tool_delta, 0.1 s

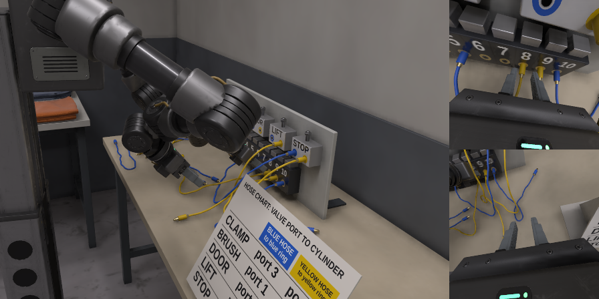R -62 492 1015, 64 71 30, 42 0 -91, 30. L 141 595 1341, 69 67 30, 40 0 -92, 30. Base. Camera 687, 1 37 93, 100 -3 0

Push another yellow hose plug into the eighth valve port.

R500500499 L510497452494499506500 B500500500
